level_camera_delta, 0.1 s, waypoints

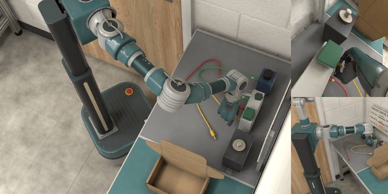R 195 1800 790, 20 96 20, -47 27 -84, 3, tips 21 33 107, 18 57 108, 6 45 63, -10 43 56, -22 42 51. Base. Camera 1845, -9 89 45, 99 10 0

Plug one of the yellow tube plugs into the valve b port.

R505500497500500499497t502524484i506478483m500499500r500500500l501499501 B500500500
